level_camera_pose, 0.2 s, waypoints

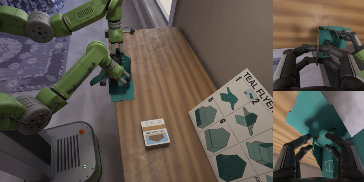R -65 626 575, 32 91 27, -84 14 53, 36, tips 18 -26 147, 18 26 147, -18 26 147, -18 -27 147. L -87 543 667, 3 99 -15, 15 -16 -98, 0, tips 18 5 129, 18 -9 129, -18 -9 129, -18 6 127. Base. Camera 1406, 1 78 63, 100 -1 0
R484657394532591527416514553036t500500500i500500500m500500500r500500500 L478636417503599485515484402000t500500500i500500500m500500500r500500500 B500500500

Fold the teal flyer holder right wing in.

R487657393532591525411520541036r500502500 L478637416503599484515484402000t500487490i499520487m500521485r499483487
